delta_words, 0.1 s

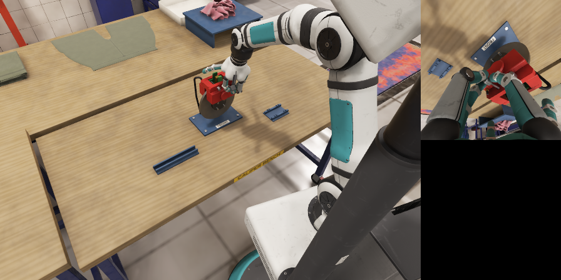R 67 672 891, -14 95 27, -43 -30 85, 154, tips 0 -21 148, 10 -5 148, 69 94 130, -69 95 130, -15 -6 151. Base. Camera 892, -1 74 67, 100 2 0

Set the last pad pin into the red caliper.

R left 3 up 1 away 4 tipaway 0 close 16t500516492i487499494m500500500r500500500l509504496 B500500500
